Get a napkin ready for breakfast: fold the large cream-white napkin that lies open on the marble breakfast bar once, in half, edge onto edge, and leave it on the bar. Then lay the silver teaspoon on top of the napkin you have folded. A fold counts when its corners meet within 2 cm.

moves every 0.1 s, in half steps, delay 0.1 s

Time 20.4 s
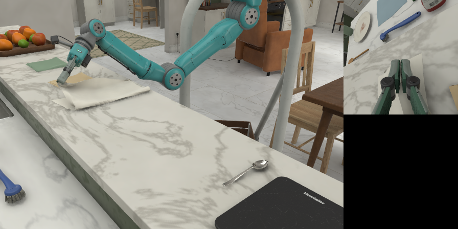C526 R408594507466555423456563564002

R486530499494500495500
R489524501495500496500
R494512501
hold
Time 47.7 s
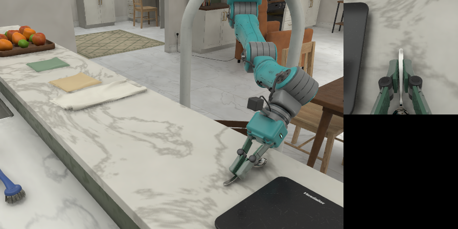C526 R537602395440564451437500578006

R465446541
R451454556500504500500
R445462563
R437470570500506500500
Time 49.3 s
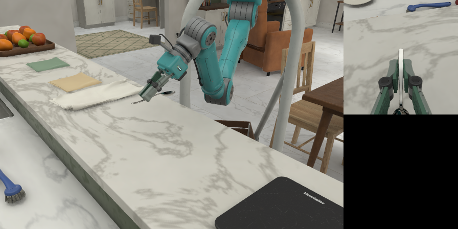C526 R479585460434564460448501586001

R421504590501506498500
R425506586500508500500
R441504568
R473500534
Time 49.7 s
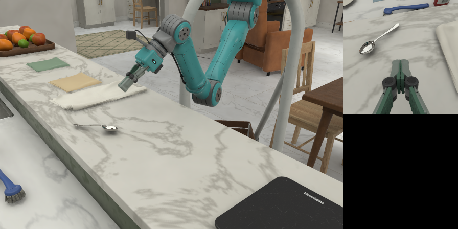C526 R462586479433564463452501588000

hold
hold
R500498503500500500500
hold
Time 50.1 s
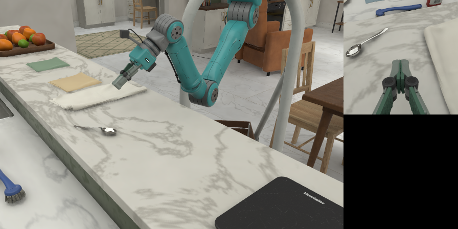C526 R460586481433564463452501588000

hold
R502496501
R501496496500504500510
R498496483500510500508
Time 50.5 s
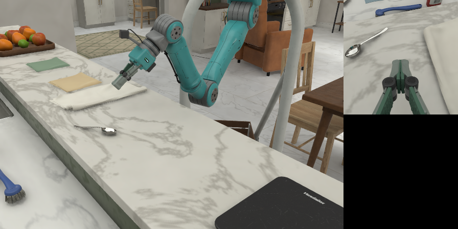C526 R460586481433564463452501588000

R495496465500520500517
R491498447500532500500
R491498434502540501523
R492502427502542501500
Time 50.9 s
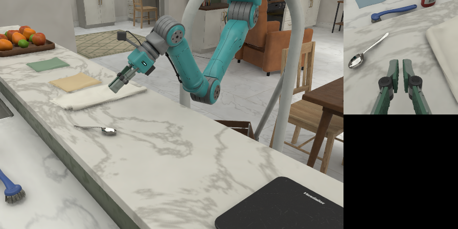C526 R458587471428565477470501595009

R490504429499542502513
R491504437499538502500
R492506445499532502500
R494506457499526502500
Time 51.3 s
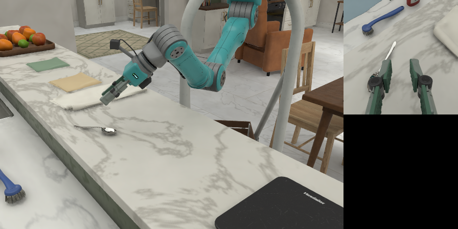C526 R456588458424565498497500600028

R498504468500518500500
R500500484500510500500
hold
hold
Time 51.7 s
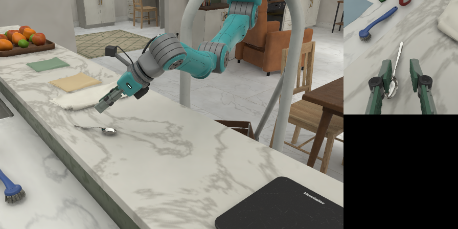C526 R455590450424564510513499599028

R486508502498498499500
R470522502500496500497
R465532503500496500500
R466538501499496502500
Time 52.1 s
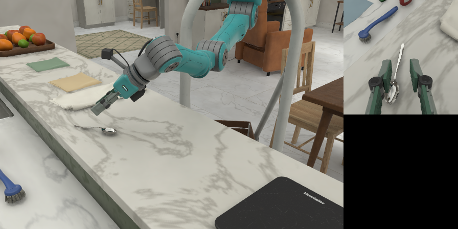C526 R450593450424564509511499599028

R473536502499496502500
R482534504
R489528501498498499500
R493522502
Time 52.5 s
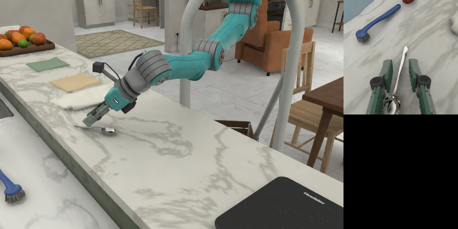C526 R445602450424564507509500600025

R499510504
hold
hold
R502496501500500500475
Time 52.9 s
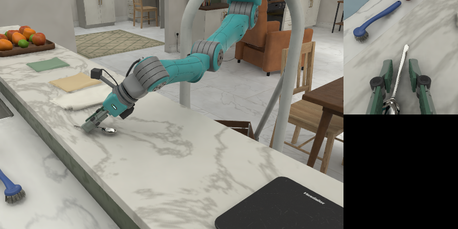C526 R444605450424564507509500600025

hold
hold
hold
hold
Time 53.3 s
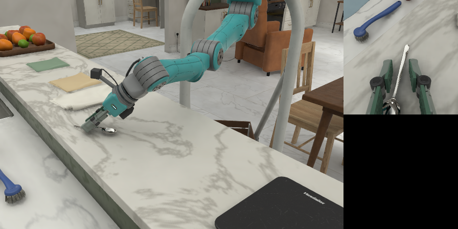C526 R444604450424564507509500600022

hold
hold
hold
hold
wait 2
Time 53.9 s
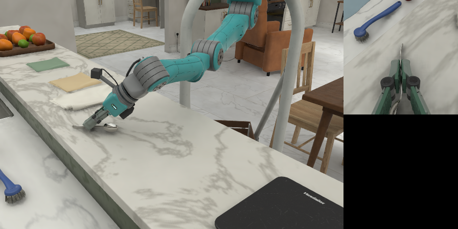C526 R444604450424564507509500600002

R503480510
R504462518
R502448532504498501500
R498442547508498499500
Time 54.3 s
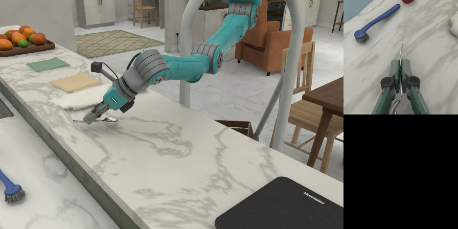C526 R444598453424564506508499600002

R492450565511496499500
R488462580516494500500
R484474592518496499500
R481482598521496499500
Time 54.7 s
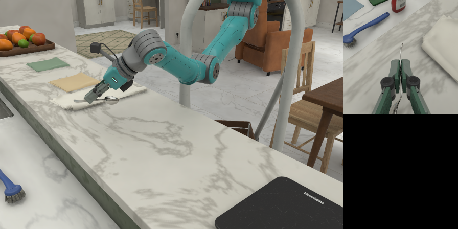C526 R442589470424564510503489599002

R481490602522496497500
R482494603522496497500
R483498602523498500500
R484502597523498500500
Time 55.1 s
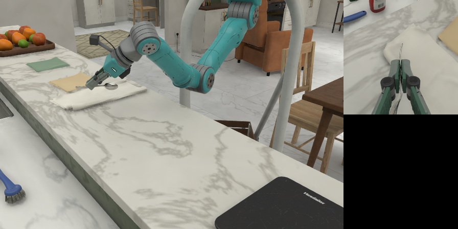C526 R438588492424563517499473596002

R485510590521498499500
R488518580520500501500
R490528564517498501500
R493536548514496498500
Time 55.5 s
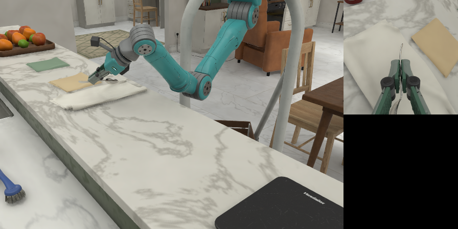C526 R435593509424560524497459591002

R495538532511498499500
R499534520507498501500
R503528510503496500500
R502522504501496498500
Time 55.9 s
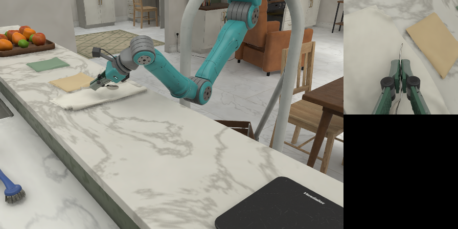C526 R434600513424559526495454589002

hold
R500500503
hold
hold
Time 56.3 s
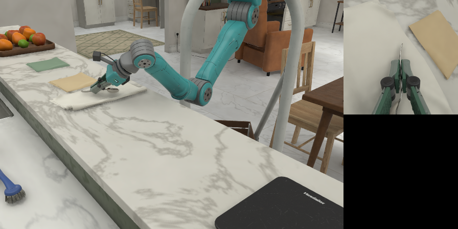C526 R434603513424560525493454589002

hold
hold
R503498500
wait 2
R503496502
hold
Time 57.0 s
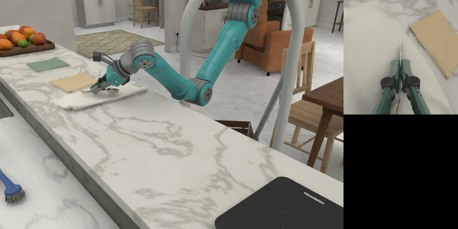C526 R434603513424560525493454589002

hold
R500496503500500500511
R501496506
R501494508
R501494508
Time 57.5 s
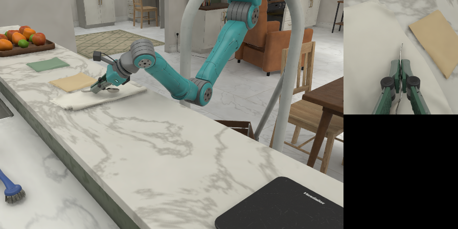C526 R434602514424560525493454588002

R501494506
R502494504500502500505
R508486503499502502500
R513476500
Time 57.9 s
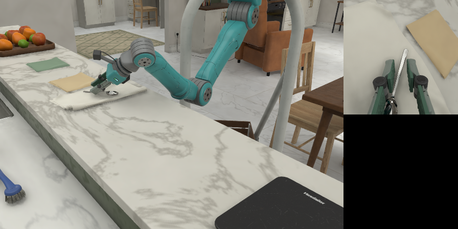C526 R435601514424559526494454589019

R517468498494500501500
R518462496492500501505
R520458498489500501500
R518454499489498501504
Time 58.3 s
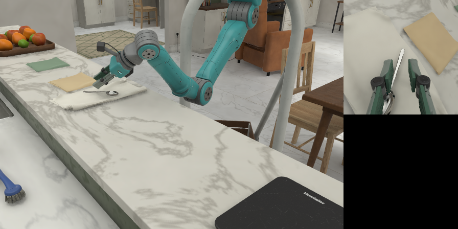C526 R438595513423560523494458591024

R518450499486496502500
R521446499482494501504
R523438500480492499500
R523432500479490501504
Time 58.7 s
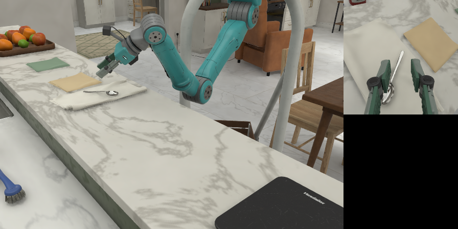C526 R443582513422562510490472595032

R521432499476488501500
R521434499476488501500
R517446501482490501500
R512462502487492500500
